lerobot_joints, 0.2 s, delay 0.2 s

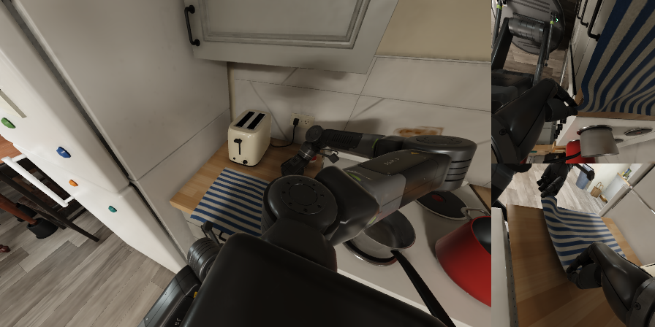R joints 88 137 -110 98 125 -75 -94, 32 -560 39, -10 6 -99, 69 72 -3, 0, tips 13 42 124, 20 51 126, 7 45 63, -10 43 56, -22 42 51. L joints 38 -13 -89 98 -114 71 -23, 35 -293 32, -64 -75 -16, 4 -24 97, 0, tips 10 -45 125, 17 -53 126, 6 -45 63, -10 -43 56, -22 -42 51. Torso joints 378. Camera 22 -81 563, 31 -68 -67, -91 -41 0
{"right_j1.pos": 88.3, "right_j2.pos": 136.8, "right_j3.pos": -109.7, "right_j4.pos": 98.0, "right_j5.pos": 125.3, "right_j6.pos": -75.3, "right_j7.pos": -94.5, "right_grip.pos": 0, "right_thumb_x.pos": 12.9, "right_thumb_y.pos": 41.8, "right_thumb_z.pos": 123.9, "right_index_x.pos": 19.9, "right_index_y.pos": 51.5, "right_index_z.pos": 125.9, "right_middle_x.pos": 6.7, "right_middle_y.pos": 44.9, "right_middle_z.pos": 63.0, "right_ring_x.pos": -10.1, "right_ring_y.pos": 43.4, "right_ring_z.pos": 55.7, "right_little_x.pos": -21.8, "right_little_y.pos": 41.7, "right_little_z.pos": 51.0, "left_j1.pos": 37.6, "left_j2.pos": -12.9, "left_j3.pos": -88.9, "left_j4.pos": 97.8, "left_j5.pos": -114.2, "left_j6.pos": 70.9, "left_j7.pos": -22.6, "left_grip.pos": 0, "left_thumb_x.pos": 10.3, "left_thumb_y.pos": -44.9, "left_thumb_z.pos": 124.7, "left_index_x.pos": 16.8, "left_index_y.pos": -53.0, "left_index_z.pos": 126.0, "left_middle_x.pos": 6.1, "left_middle_y.pos": -45.3, "left_middle_z.pos": 63.0, "left_ring_x.pos": -10.0, "left_ring_y.pos": -43.0, "left_ring_z.pos": 55.9, "left_little_x.pos": -22.0, "left_little_y.pos": -42.1, "left_little_z.pos": 50.9, "t1.pos": 377.5}

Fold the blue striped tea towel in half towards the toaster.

{"right_j1.pos": 85.2, "right_j2.pos": 137.3, "right_j3.pos": -104.6, "right_j4.pos": 102.6, "right_j5.pos": 125.9, "right_j6.pos": -70.9, "right_j7.pos": -82.2, "right_grip.pos": 0, "right_thumb_x.pos": 16.8, "right_thumb_y.pos": 56.4, "right_thumb_z.pos": 118.4, "right_index_x.pos": 19.2, "right_index_y.pos": 35.5, "right_index_z.pos": 119.2, "right_middle_x.pos": 6.7, "right_middle_y.pos": 44.9, "right_middle_z.pos": 63.0, "right_ring_x.pos": -10.2, "right_ring_y.pos": 43.7, "right_ring_z.pos": 55.4, "right_little_x.pos": -21.4, "right_little_y.pos": 41.7, "right_little_z.pos": 51.1, "left_j1.pos": 43.8, "left_j2.pos": -14.1, "left_j3.pos": -86.7, "left_j4.pos": 97.5, "left_j5.pos": -104.7, "left_j6.pos": 72.4, "left_j7.pos": -5.1, "left_grip.pos": 0, "left_thumb_x.pos": 16.7, "left_thumb_y.pos": -61.9, "left_thumb_z.pos": 118.5, "left_index_x.pos": 19.1, "left_index_y.pos": -36.5, "left_index_z.pos": 119.3, "left_middle_x.pos": 6.2, "left_middle_y.pos": -44.2, "left_middle_z.pos": 63.6, "left_ring_x.pos": -10.4, "left_ring_y.pos": -42.5, "left_ring_z.pos": 55.8, "left_little_x.pos": -21.4, "left_little_y.pos": -41.5, "left_little_z.pos": 51.0, "t1.pos": 377.7}
